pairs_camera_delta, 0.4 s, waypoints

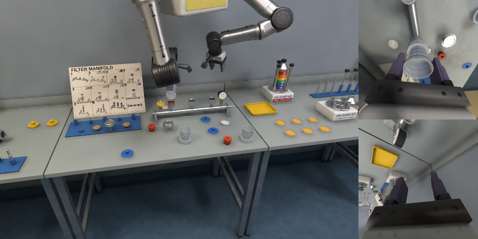R 215 -292 1337, 24 59 77, -83 -28 48, 53. L -45 -183 1307, 1 85 52, -18 51 -84, 56. Base. Camera 732, -1 -85 -52

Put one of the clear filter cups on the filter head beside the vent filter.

R: position x=+0 y=+1 z=+0 | L: position x=+0 y=+4 z=+3 rotation rx=+0.1 ry=+0.1 rz=-0.1 grip=-10 | base forward=+0 left=+0 turn_left=+0.0
